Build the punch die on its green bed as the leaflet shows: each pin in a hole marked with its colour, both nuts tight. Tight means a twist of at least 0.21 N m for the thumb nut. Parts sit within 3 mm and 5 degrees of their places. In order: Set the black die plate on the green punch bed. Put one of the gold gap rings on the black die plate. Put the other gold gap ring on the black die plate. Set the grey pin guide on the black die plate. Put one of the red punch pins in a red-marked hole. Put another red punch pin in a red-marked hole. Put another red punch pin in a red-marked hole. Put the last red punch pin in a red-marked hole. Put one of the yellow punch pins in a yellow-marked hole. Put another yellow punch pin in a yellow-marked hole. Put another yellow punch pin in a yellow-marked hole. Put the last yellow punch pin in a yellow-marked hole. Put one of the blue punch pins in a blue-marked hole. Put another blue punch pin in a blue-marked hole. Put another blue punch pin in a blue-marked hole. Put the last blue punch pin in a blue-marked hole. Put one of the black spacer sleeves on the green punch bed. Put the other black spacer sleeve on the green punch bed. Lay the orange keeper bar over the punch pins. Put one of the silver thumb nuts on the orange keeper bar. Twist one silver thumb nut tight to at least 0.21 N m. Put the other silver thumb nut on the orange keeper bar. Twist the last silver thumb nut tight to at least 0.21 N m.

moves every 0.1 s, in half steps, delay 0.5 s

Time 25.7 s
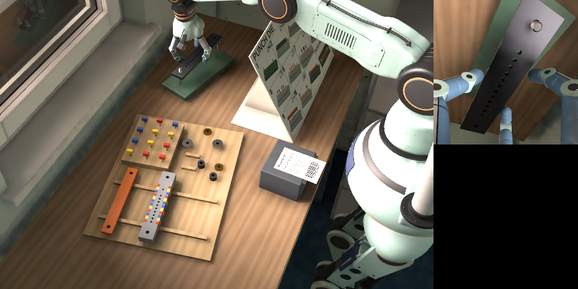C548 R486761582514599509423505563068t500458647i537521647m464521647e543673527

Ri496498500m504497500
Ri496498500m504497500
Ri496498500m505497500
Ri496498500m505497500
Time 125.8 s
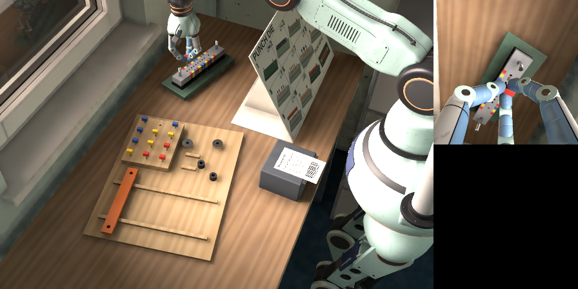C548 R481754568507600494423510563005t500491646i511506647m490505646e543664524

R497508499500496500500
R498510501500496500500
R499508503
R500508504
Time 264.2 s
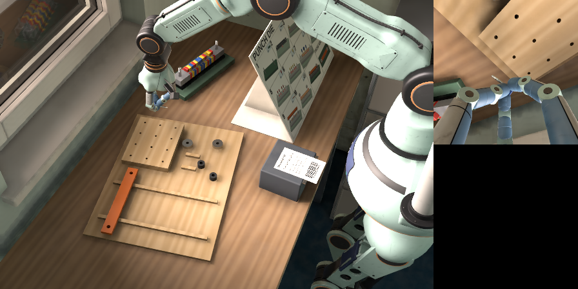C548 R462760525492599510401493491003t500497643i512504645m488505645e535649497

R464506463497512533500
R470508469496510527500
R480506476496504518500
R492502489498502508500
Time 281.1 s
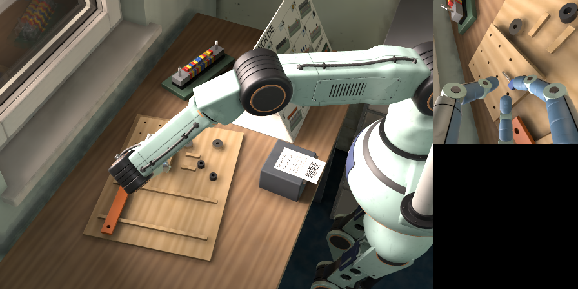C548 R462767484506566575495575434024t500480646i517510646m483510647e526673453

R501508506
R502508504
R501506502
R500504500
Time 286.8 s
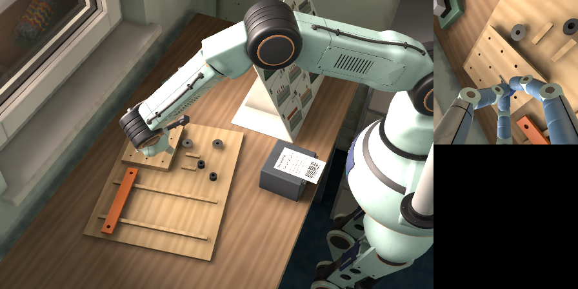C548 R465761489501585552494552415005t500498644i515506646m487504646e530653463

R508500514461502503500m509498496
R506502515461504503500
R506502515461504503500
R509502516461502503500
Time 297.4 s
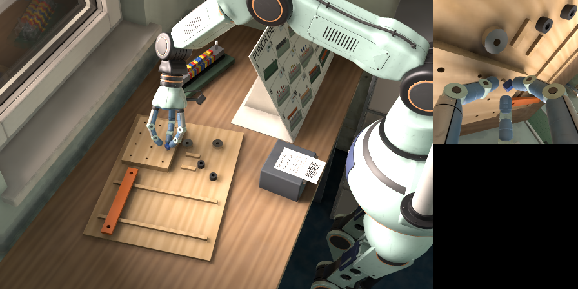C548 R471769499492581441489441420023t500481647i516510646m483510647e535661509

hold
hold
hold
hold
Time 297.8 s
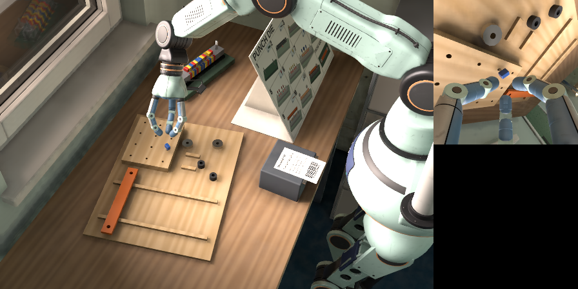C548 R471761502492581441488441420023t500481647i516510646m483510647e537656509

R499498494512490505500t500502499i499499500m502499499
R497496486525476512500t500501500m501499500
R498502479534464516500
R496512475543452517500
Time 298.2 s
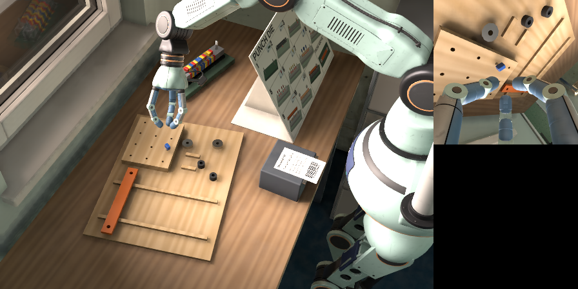C548 R471756503492581441488441420023t500481647i516510646m483510647e538653510

R497520477549444515500
R498522479550442512500
R498522483543448509500
R497520486538454502500
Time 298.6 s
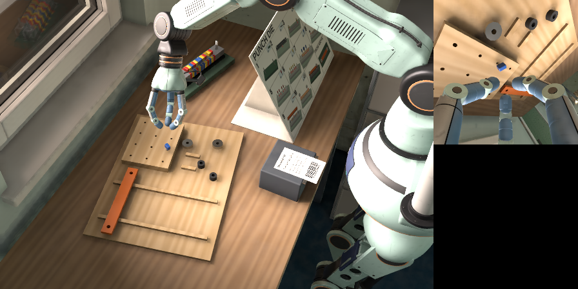C548 R471756502493585448497447415021t500482646i516509646m484509646e538650507

R498518492530466500500
R500516496520476499500
R501510497511486499500
hold
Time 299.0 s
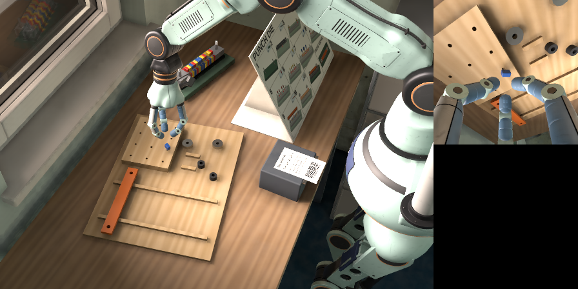C548 R470760498498597477537479409020t500482647i515509646m484509647e536644495

hold
hold
R500510500500498500500
R500520500500496500500
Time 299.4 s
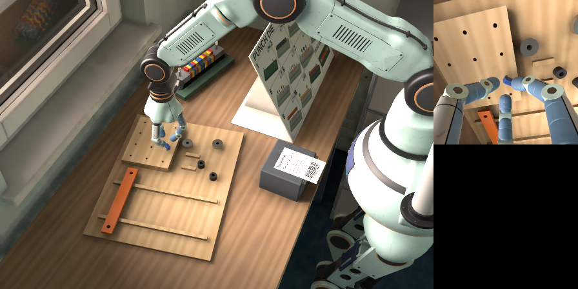C548 R470764497500600498561499420020t500482647i515509646m484509647e534644487

R500522500
R500516500
R500514500
R500510500
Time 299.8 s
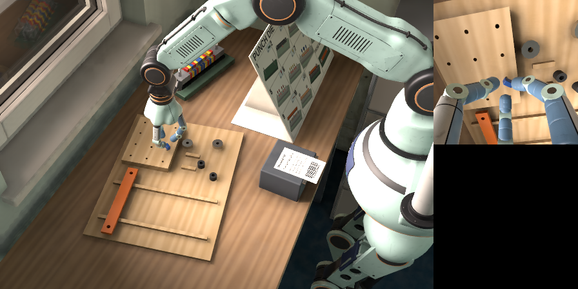C548 R470764496500600500562500422020t500482647i515509646m484509647e534644486

R500506500
hold
hold
hold
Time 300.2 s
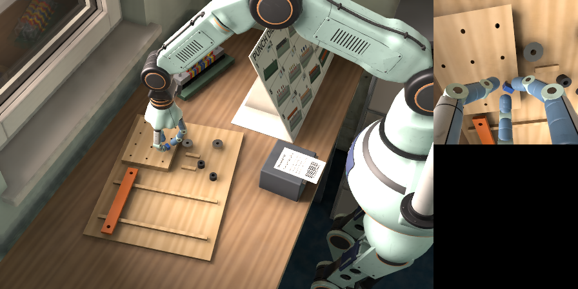C548 R470768496500600500564500423020t500482647i515509646m484509647e533647486

Rt500506500i496498500m505498500
hold
Rt500506500m505497500
Rt500506499i496498500m505497499
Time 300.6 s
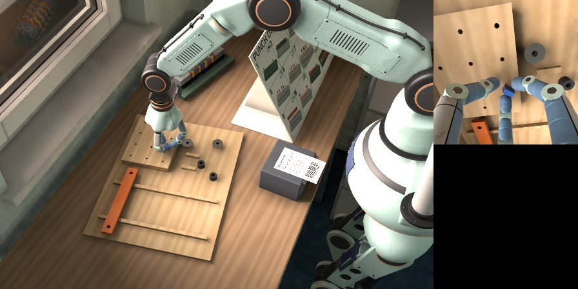C548 R470770496500600500564500423020t500482647i515509646m484509647e533648486

Rt500506499i496498500m505497499
Rt500503500i500501500m501500500
Rt500503498i496498497m505497497
Rt500505497i492496495m508495495
hold
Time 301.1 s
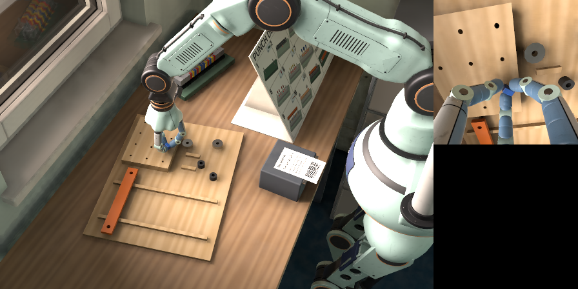C548 R470770496500600500564500423010t500488647i512507646m488507647e533648486

Ri493496497m508497496
hold
R500488500
R500470500
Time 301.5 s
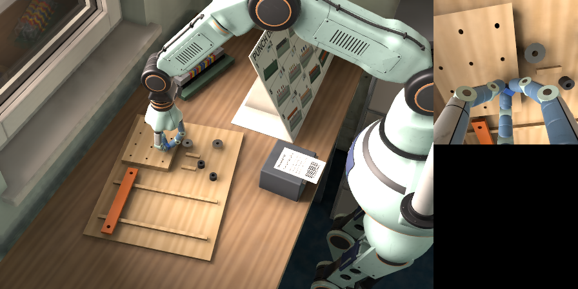C548 R470770497500600500564500423007t500490647i511507646m489506647e533648486

R497454515500514500500
R489444542500538500500
R490448574500560500500
R501458595502578499500
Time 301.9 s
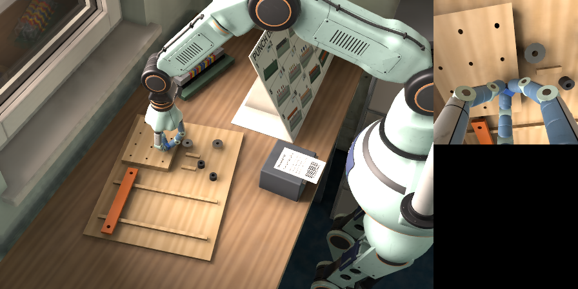C548 R470770496500600500564500423006t500491646i511506646m490505646e533648486

R509468602502588499500
R516474601500592500500
R519482594500590500500
R523486592502592499500
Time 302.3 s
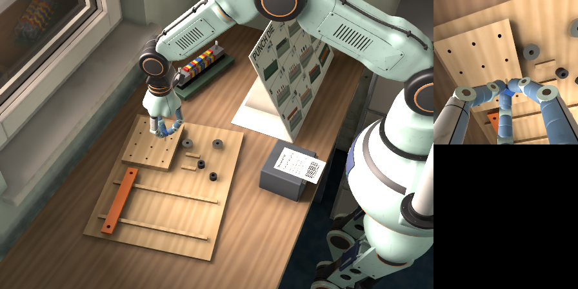C548 R469759503500600500548500412006t500491646i511506646m490505646e535644488

R522490588502592499500
R522492588502592499500
R524494587502592499500
R524494587500592500500
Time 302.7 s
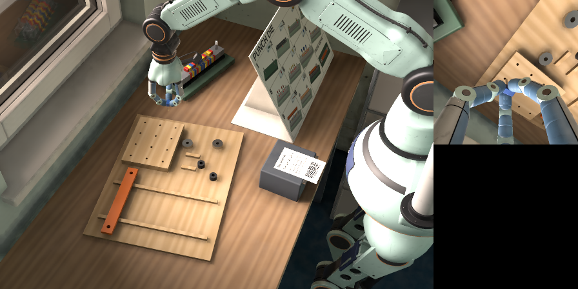C548 R471753524500600500484500401006t500491646i511506646m490505646e539642498

R529496587500592500500
R530498589502590499500
R534500593502592499500
R538504595503590501500t500504498i492497496m508498497
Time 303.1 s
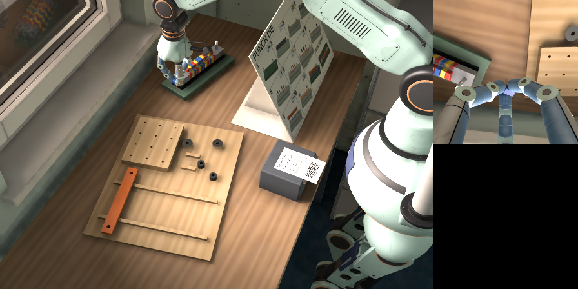C548 R476750544500600500425500434006t500491646i511506646m490505646e542644508

R541508594503584501500
R546512585500572500500
R541514564500554500500
R537516539502540499500
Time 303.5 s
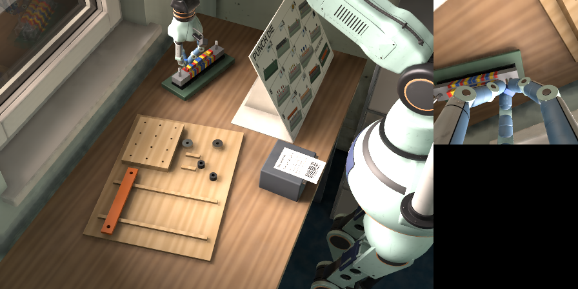C548 R482750563500600500400500497006t500491646i511506646m490505646e545648518

R527514517502524499500
hold
R503502501
hold
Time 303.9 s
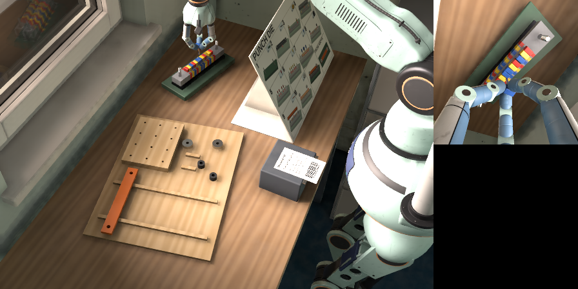C548 R490751580500600500412500548006t500491646i511506646m490506647e550654528

hold
R497506499500498500500
R495512498500496500500
R496516497
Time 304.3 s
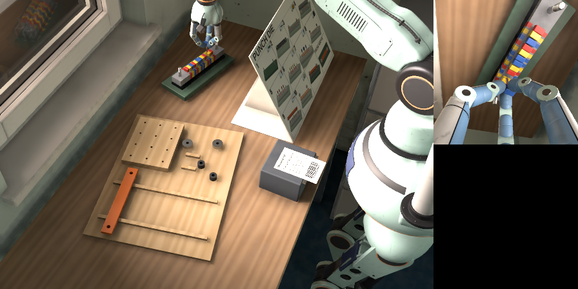C548 R495754586500600500423500564006t500491646i511506646m490506647e552655531

R497516499
R499512503
R500508504
R500508504
R499508503t500503499m508498496
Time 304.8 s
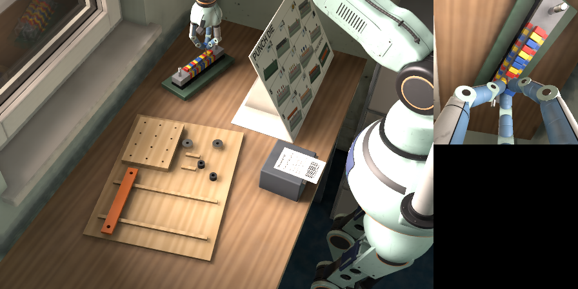C548 R495755585500600500422500563006t500491646i511506646m490506647e552656531

R501506502
hold
hold
hold
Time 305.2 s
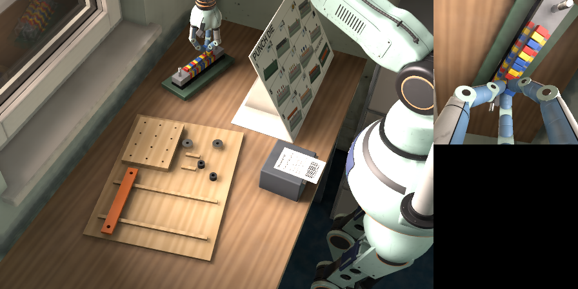C548 R495758586500600500422500563006t500491646i511506646m490506647e551658532

R500502500
R502506499
R502508499
R502508499
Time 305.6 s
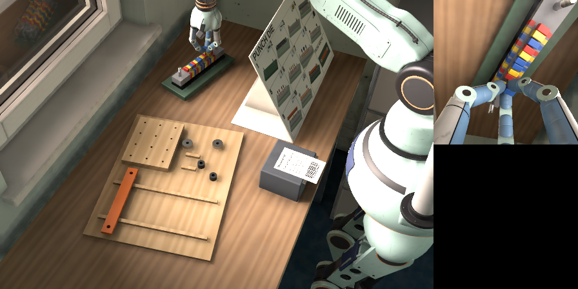C548 R495759586500600500422500563006t500491646i511506646m490506647e551659532

R502508499
R502508499i492498496
R500506500
R500504500
Rt500502498
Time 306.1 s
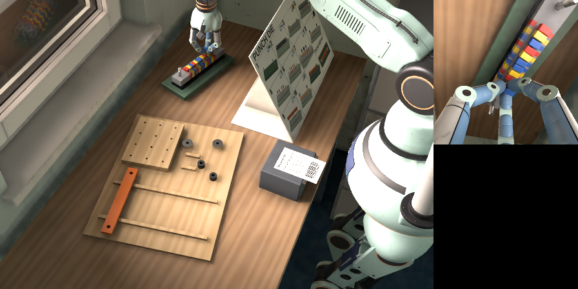C548 R495760586500600500422500563006t500491646i511506646m490506647e551659532

hold
hold
Rt500501499i496499498m504499498
Rt500500501i500500501m500500501
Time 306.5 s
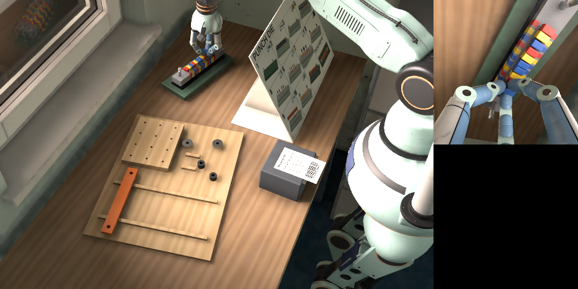C548 R495762586500600500422500563006t500491646i511506646m490506647e551660532

Rt500498501i502501500m498501500
Rt500496501i503502500m496502500
Rt500492500i505504499m494504499
Ri506504500m494504500
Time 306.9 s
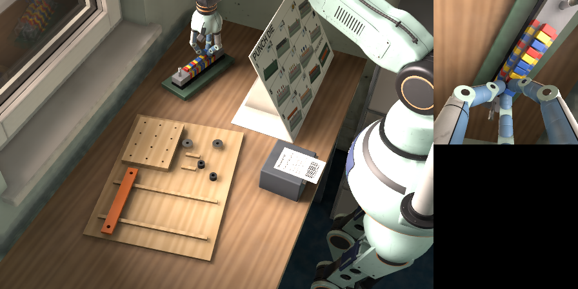C548 R495762586500600500422500563006t500491646i511506646m490506647e551660532

Ri503502500m496502500
Ri500500501m499500500
R497486499i498499500
R493466499500498500500
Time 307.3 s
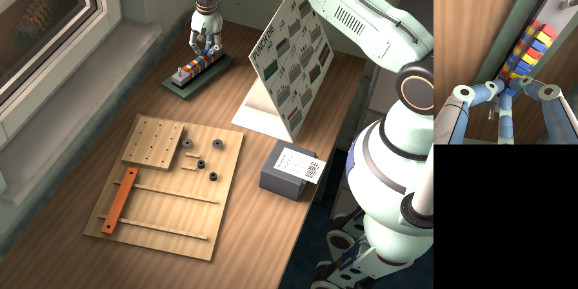C548 R495762586500600500422500563010t500489647i513507647m489506647e551660532

R483458477500492500500i499499500
R474470439500484500500
R471486404500478500500
R479496386500474500500
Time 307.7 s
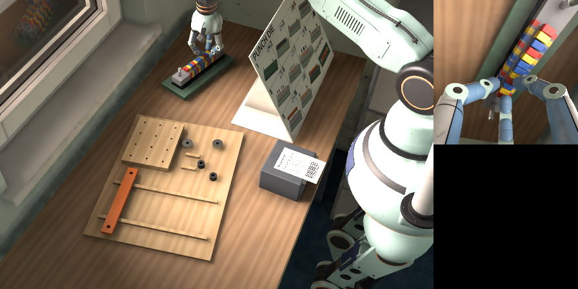C548 R495762586500600500422500563021t500482647i517510647m484509646e551660532

R486502378498468501500
R490506380497466499500
R493510381499464498500
R495512382500462500500
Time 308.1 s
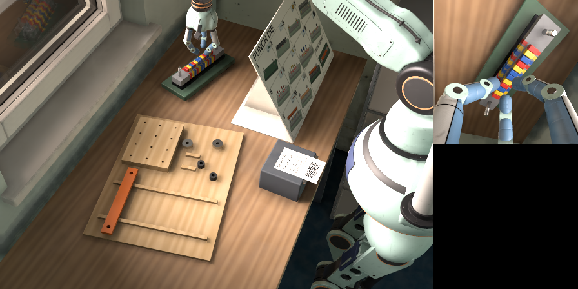C548 R491755578500600501417500556020t500482647i516509647m484509646e550654528

R497512381498462501500
R500514382497462499500
R503518383499462498500
R504520382500464500500
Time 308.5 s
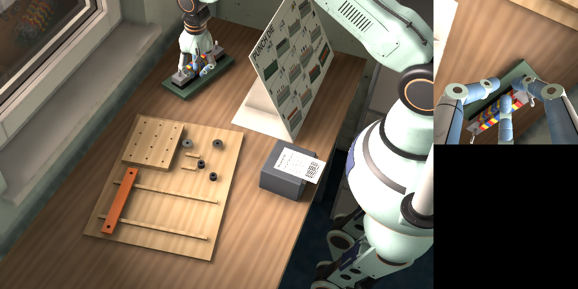C548 R488755551500600500406500535020t500482647i516509647m484509646e547642516

R508524380498466501500
R510524383497468499500
R513528393499470498500
R516530407499476498500
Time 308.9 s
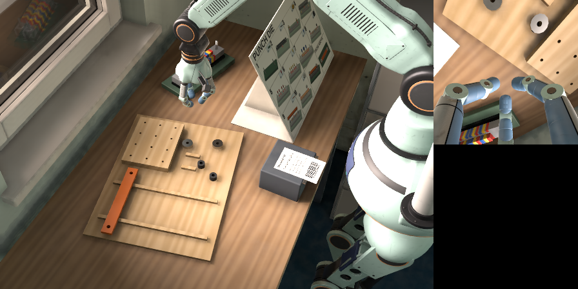C548 R488759525500600501400500507020t500482647i516509647m484509646e545635503

R519530431498484501500
R520528453498488501500
R516520475
hold
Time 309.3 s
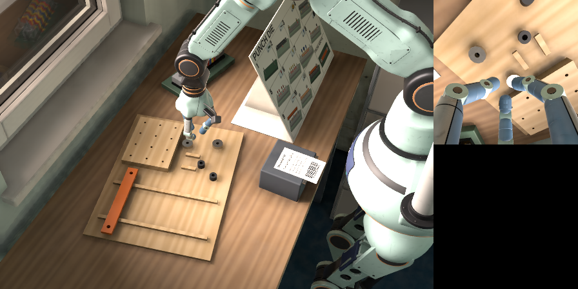C548 R490764500500600500402500481020t500482647i516509647m484509646e542633490

R502502499
hold
R500500500500498500500
hold
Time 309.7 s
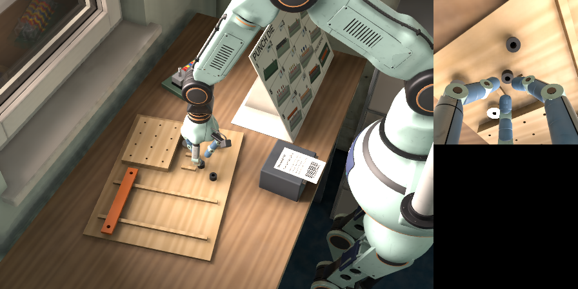C548 R494770486500600500405500470020t500482647i516509647m484509646e540634482

R500500500500500500500
R498502501t500495500i505503500m496503500
R497504499
R496508497
R499514498t500498500
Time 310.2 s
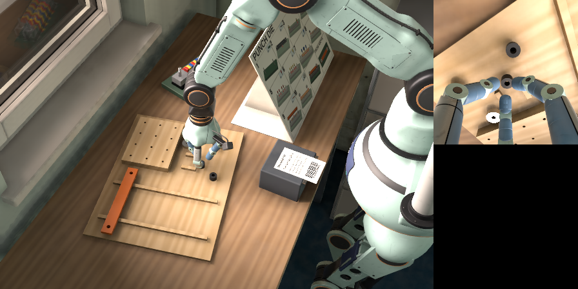C548 R494771486500600500405500469020t500482647i516509647m484509646e539634482

R500518500
R500516500
R500514500
R500512500
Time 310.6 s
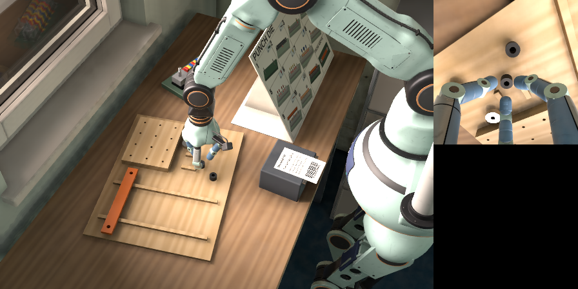C548 R494771486500600500405500469028t500478647i519511647m481511646e539635482

hold
R500502500
hold
hold
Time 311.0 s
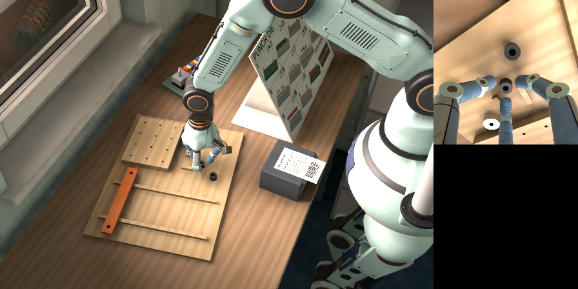C548 R494775486500600500405500469031t500477647i520512647m480512646e538637482

Rt500505500i495497500m504498500
hold
Rt500505500m504498500
Rt500505500i495497500m504497500
Rt500505500i495497500m504498500
Rt500505500i495497500m504498500
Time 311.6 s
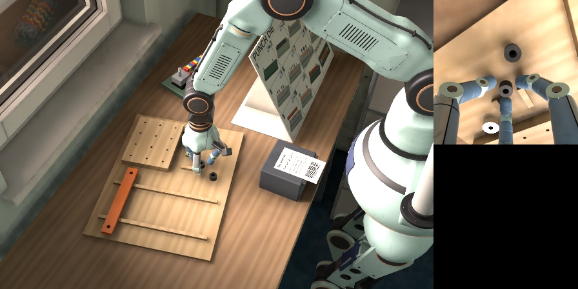C548 R494776486500600500405500469031t500477647i520512647m480512646e537638482

Rt500501500i498499499m501499500
Rt500504498i493496496m506496497
Rt500508495i489494493m511494494
Rt500510495i487493493m513493493
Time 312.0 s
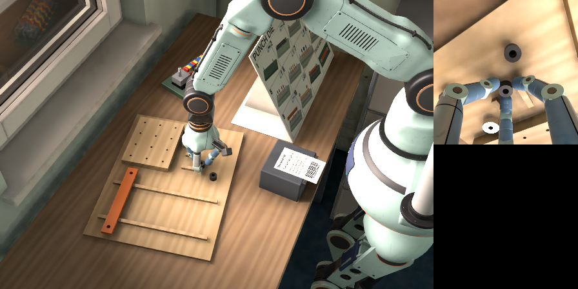C548 R494776486500600500405500469020t500483647i515509647m484509646e537638482

Ri488493493
hold
hold
Ri489494494
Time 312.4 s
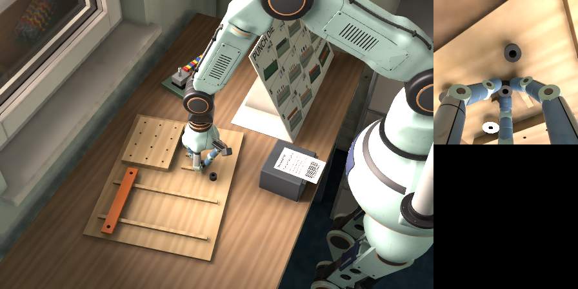C548 R494776486500600500405500469015t500485647i513507647m485508647e537638482

hold
hold
R498482501
R497462504500502500500
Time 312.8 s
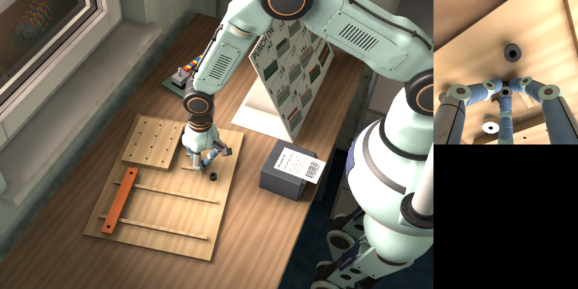C548 R494776486500600500405500469014t500486646i512507646m486508646e537638482

R495442521500506500500
R491434543499510498500
R483436570500514500500
R479446591500516500500
R475456605500518500500
R472464613500520500500
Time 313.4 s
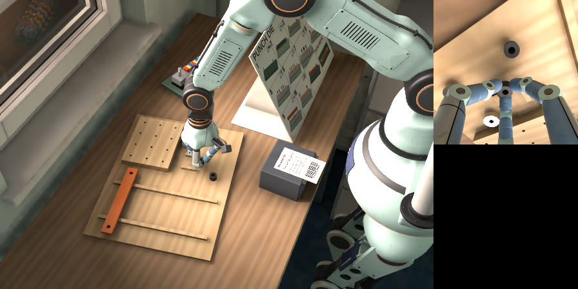C548 R493773486500600500405500470014t500486646i512507646m486508646e539635482

R472472613500522500500
R473478614502522499500
R473484614502522499500m513493492
R473490614500522500500
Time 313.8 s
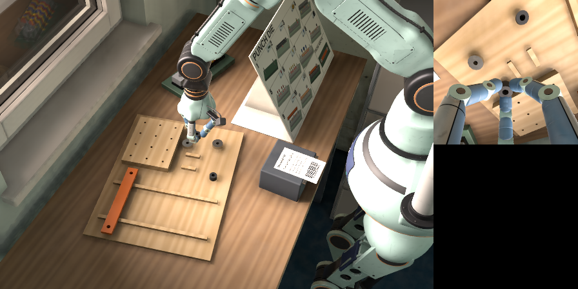C548 R490759500499600500402499479014t500486646i512507646m486508646e544629488

R473494614500520500500
R473500610502518499500t500508496i488497494m512492493
R476506599503514501500
R481510583503510501500
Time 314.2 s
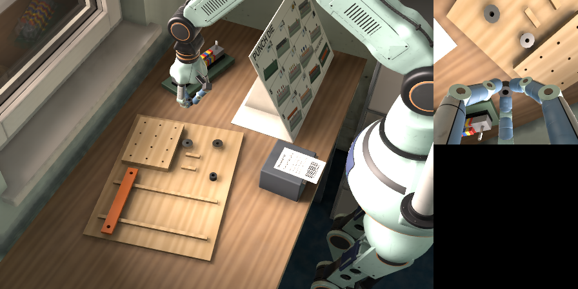C548 R484752524500600500400500495014t500486646i512507646m486508646e545633500

R488514561501508502500i488499495m512491493
R491518539501506502500
R494512519t500506497i490500496m510492494
Rt500504498i493500498m509494496
